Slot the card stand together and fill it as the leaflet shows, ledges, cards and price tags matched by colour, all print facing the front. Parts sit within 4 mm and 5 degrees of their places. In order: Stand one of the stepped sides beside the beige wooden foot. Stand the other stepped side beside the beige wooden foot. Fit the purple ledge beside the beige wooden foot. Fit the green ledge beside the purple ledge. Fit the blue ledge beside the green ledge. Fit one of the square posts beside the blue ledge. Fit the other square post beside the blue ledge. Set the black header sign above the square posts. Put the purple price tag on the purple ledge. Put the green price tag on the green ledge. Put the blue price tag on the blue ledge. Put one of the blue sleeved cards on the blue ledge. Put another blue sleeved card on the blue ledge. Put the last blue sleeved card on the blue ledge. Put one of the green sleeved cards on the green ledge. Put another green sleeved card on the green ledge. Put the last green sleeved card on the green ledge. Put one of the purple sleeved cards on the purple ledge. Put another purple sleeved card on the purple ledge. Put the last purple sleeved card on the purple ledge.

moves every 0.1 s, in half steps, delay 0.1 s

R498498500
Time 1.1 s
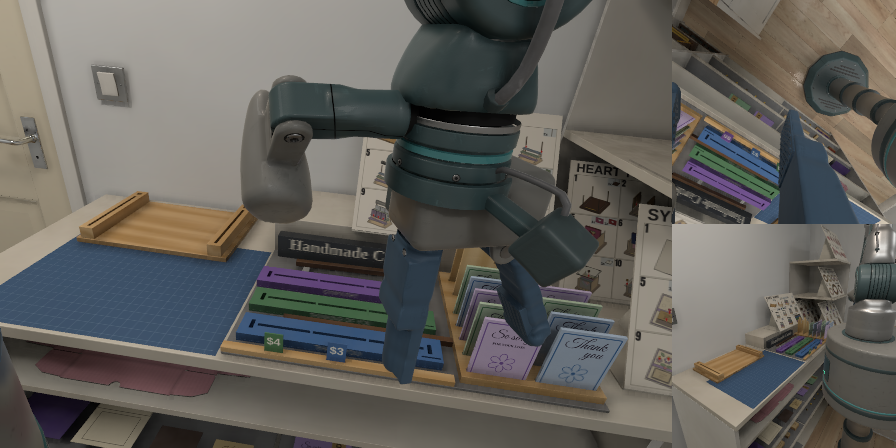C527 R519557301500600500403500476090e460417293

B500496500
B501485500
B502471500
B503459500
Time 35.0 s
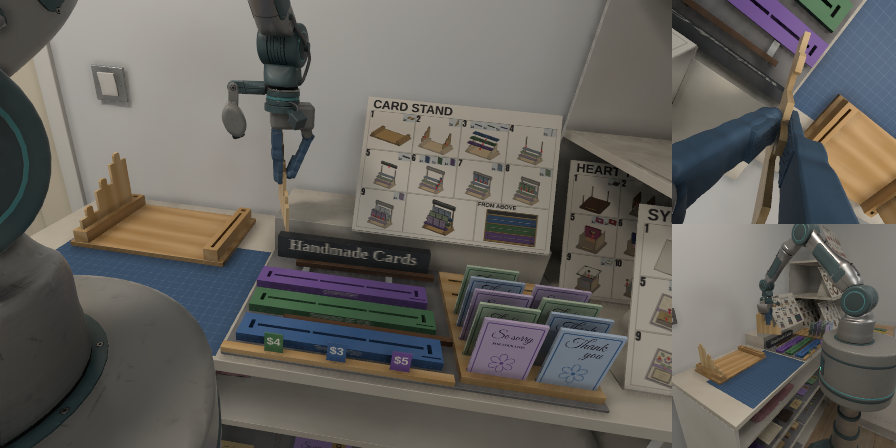C527 R477573439501600499402501482005e458448367

R403514535502526500500
R406520532502524500500
R418534529502520502500
R435546524502516502500
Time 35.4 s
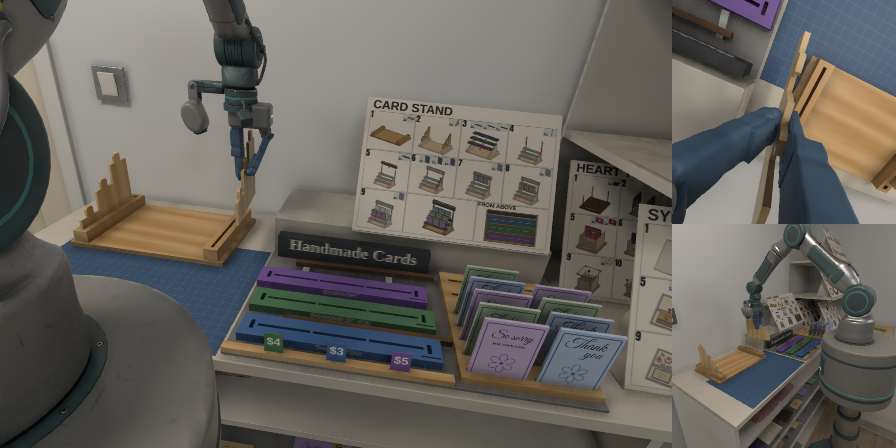C527 R456577447501600499400501503005e448452373

R459550517500512502500
R479546508500508500500
R492532501502504500500
R498518496
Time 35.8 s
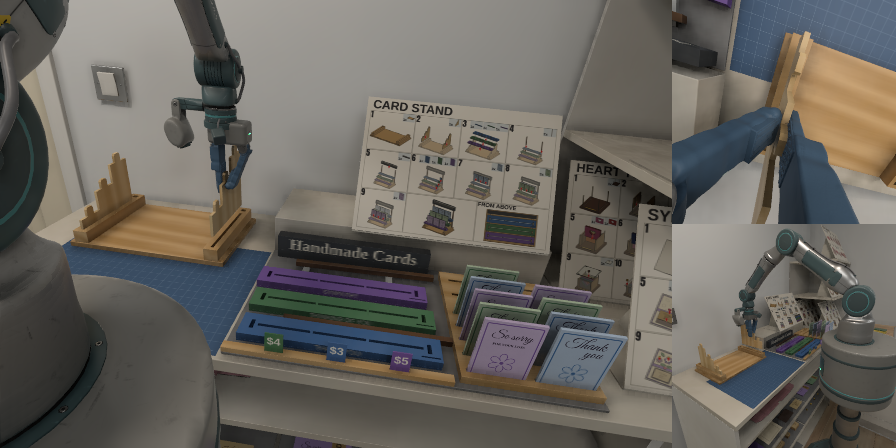C527 R446588451500600499401501513005e443460380

R499506496
hold
hold
hold
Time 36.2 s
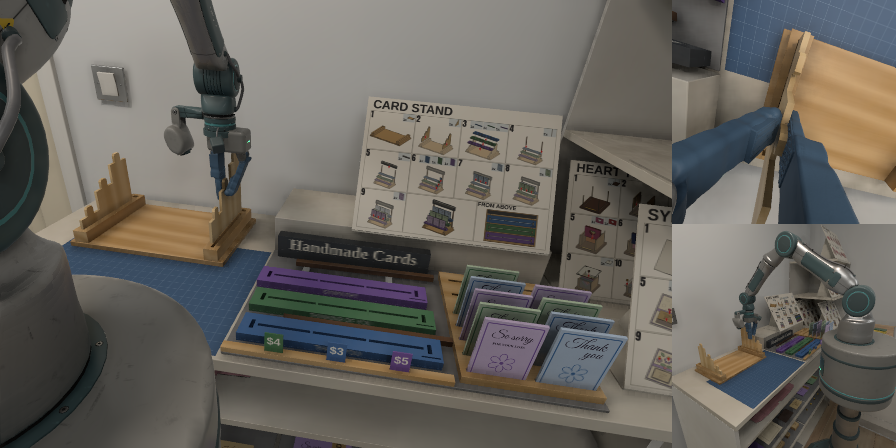C527 R446591451500600500401500513005e443461381

hold
hold
hold
R502498498
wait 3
R497498496
R496500497
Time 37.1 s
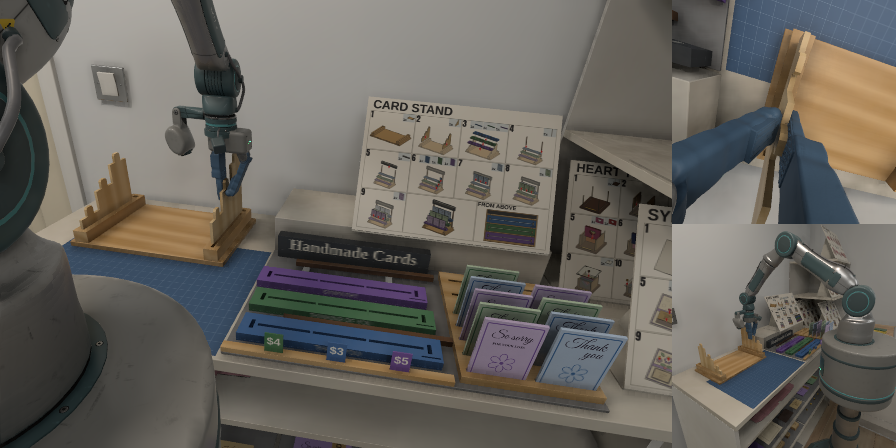C527 R446591451500600500401500513005e443462381

R496502497
R498504498
R498504498
R498504498
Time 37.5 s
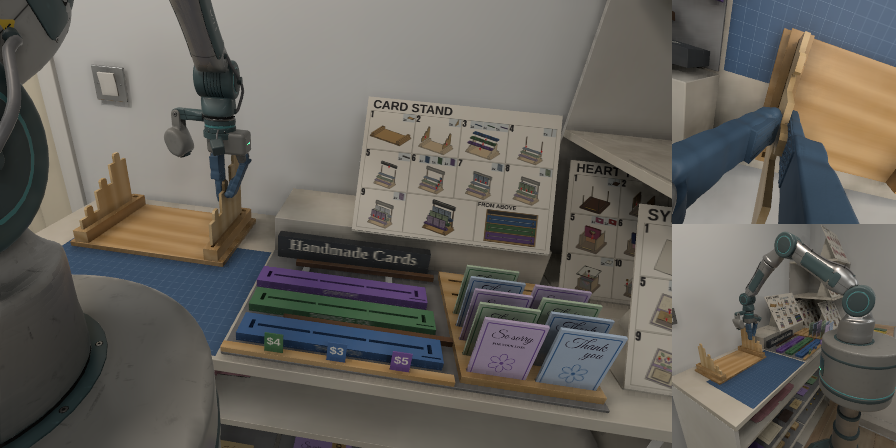C527 R446592451500600500401500513005e443462381

R497504496
R499502496
R499504496
R499508496
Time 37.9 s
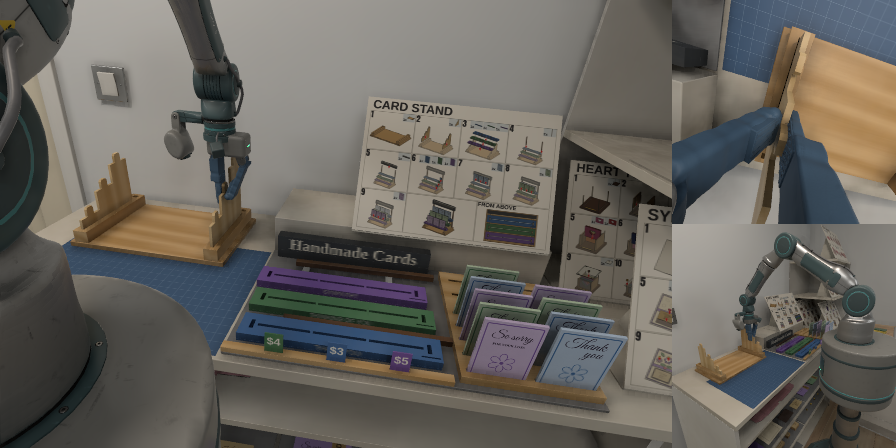C527 R445593451500600500401500513005e443463382

R500496498
hold
hold
hold
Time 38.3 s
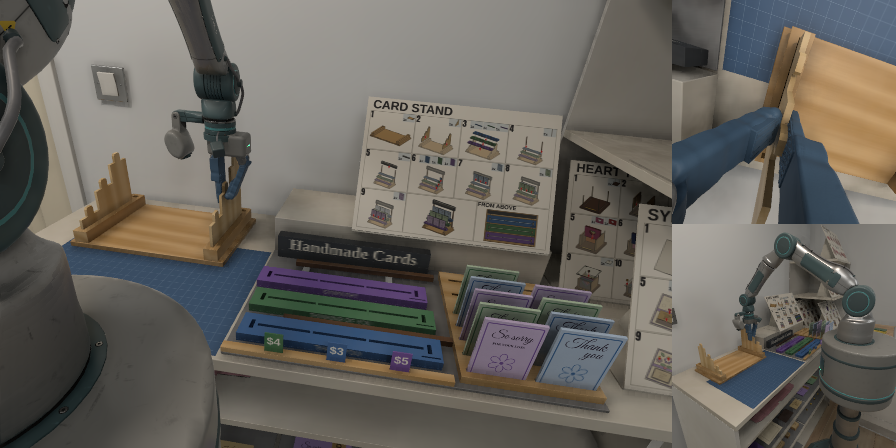C527 R446593451500600500401500513005e443463382

R497498496
hold
R499498496
hold
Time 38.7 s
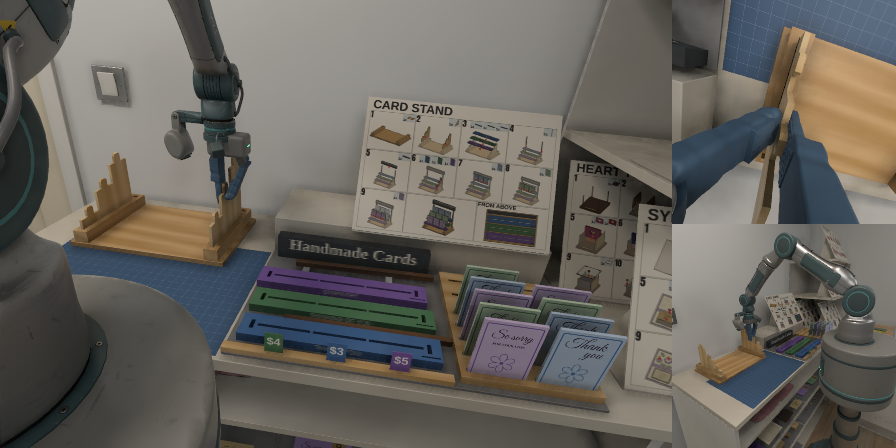C527 R446593451501600500401501513005e443463382

R501498494
R501498494500502500500
hold
R499500496500500500500
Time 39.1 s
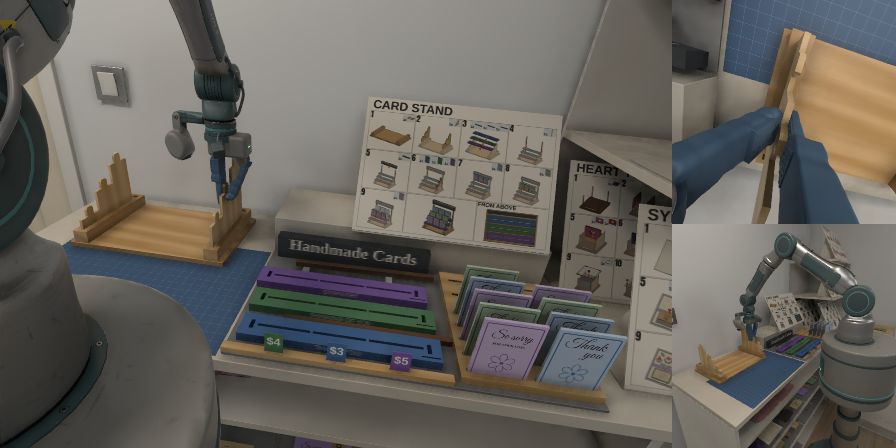C527 R446593451500600500401500514005e443463382

R497502496
R497506496
R499510496
R499494496
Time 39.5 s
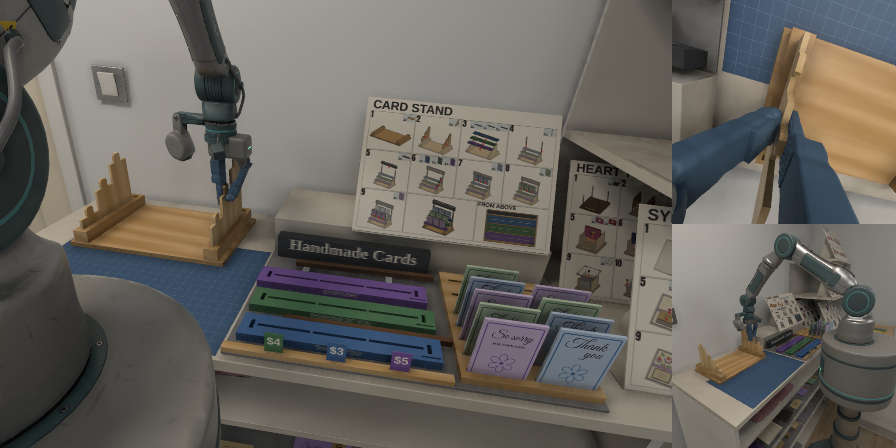C527 R446594451500600500401500514005e443463382

hold
hold
hold
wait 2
R497492496
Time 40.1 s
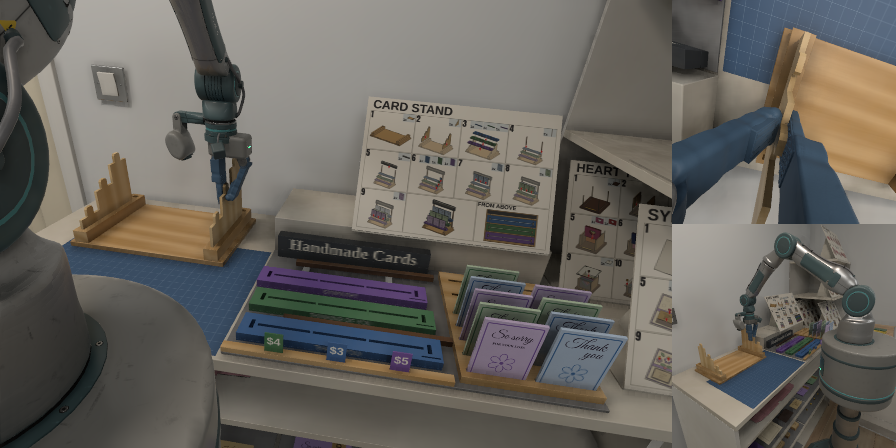C527 R446594451500600500401500514005e443463382

R497488496
hold
hold
hold
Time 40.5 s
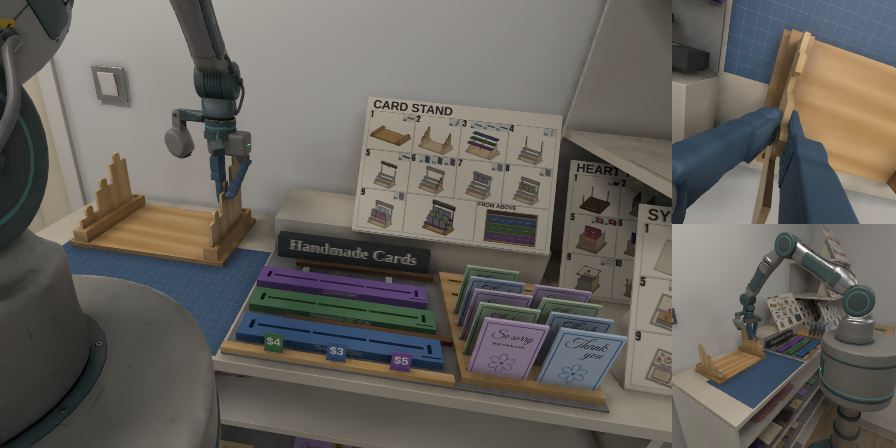C527 R446592451500600500401500514005e443462381

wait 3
R500498498
R500500498
R498502498
R498502498
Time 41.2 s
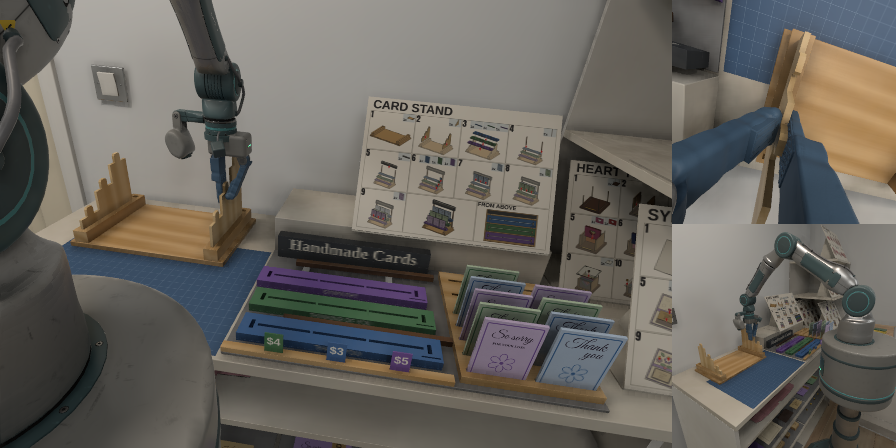C527 R446593451500600500401500514005e443462381

R498502498
R498504498
R498506498
R499506496
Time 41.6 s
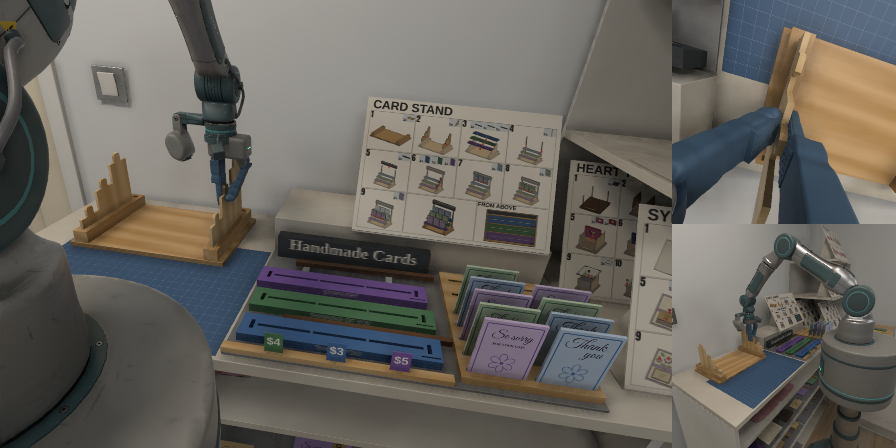C527 R446594451500600500401500514005e443463382

R499508496
R499508496
R499508496
R499506496
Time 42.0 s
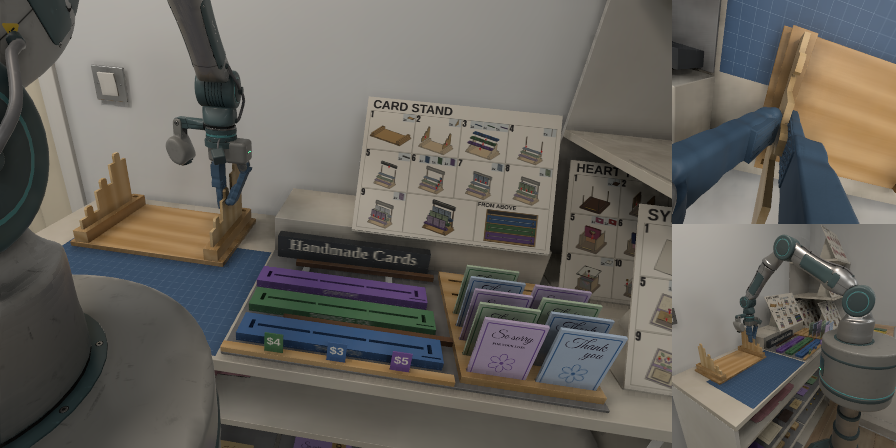C527 R446596451500600500401500514005e443465383

R497506496
R497508496
R500508498
R500508498
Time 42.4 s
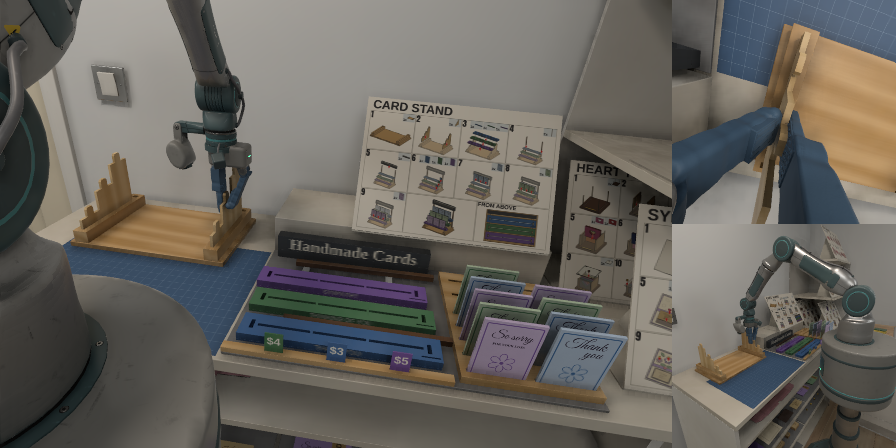C527 R446599451500600500401500514005e443466384

R498506498
R498504498500500498500
R500496498500500500500
hold
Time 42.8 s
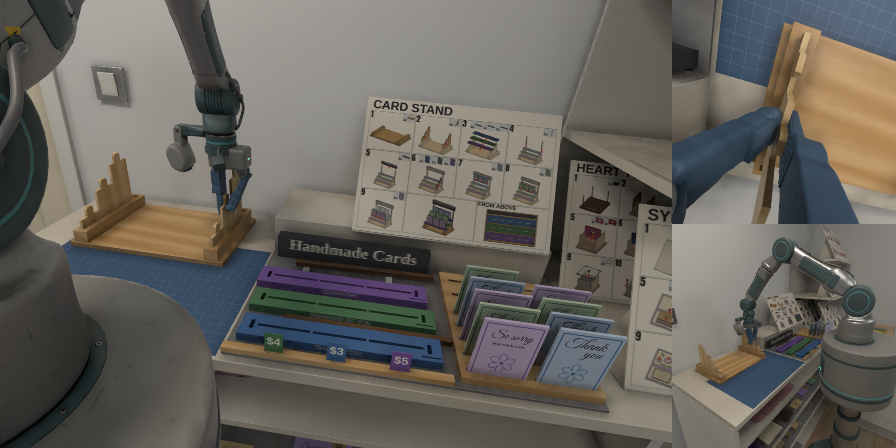C527 R446600451501600500401501514005e443467384

R499498496
hold
hold
hold
R498498498500500498514
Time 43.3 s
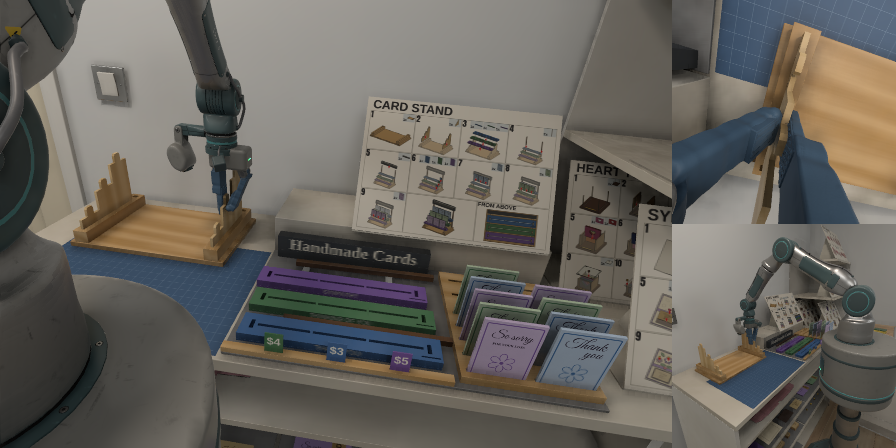C527 R446600451500600500401500514005e443467384

R498498498500500498510
hold
hold
hold
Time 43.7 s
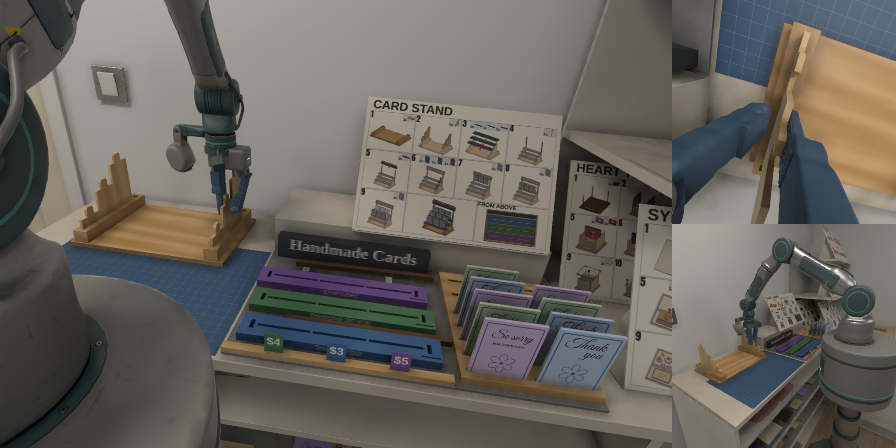C527 R446600451501600500401501514016e443467384

R497496496
R495494497
R496480499
R498462498
